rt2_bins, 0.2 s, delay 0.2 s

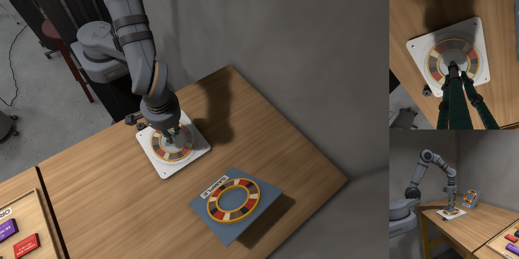R 505 33 72, 1 7 -100, 91 41 4, 29. Base. Camera 786 -79 681, -37 28 -89, 57 82 2

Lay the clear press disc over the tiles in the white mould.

0 128 129 124 124 128 128 215 128 128 128
